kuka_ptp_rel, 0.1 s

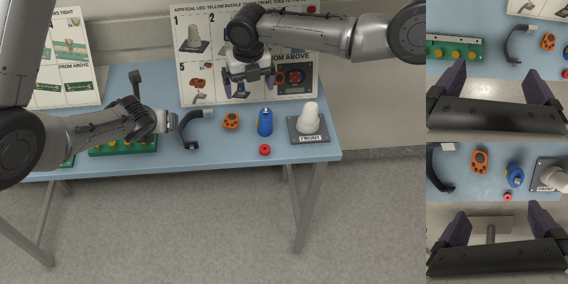R joints -28 -4 -38 101 -20 -81 48, 137 11 996, 0 0 -100, -20 -98 0, 94. L joints -33 42 -35 101 -28 -18 51, 163 257 964, 55 -28 -79, -46 -89 0, 94. Torso joints 729. Camera -453 309 1637, 58 -18 -79, -40 -91 -8

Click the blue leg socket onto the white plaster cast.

; hold
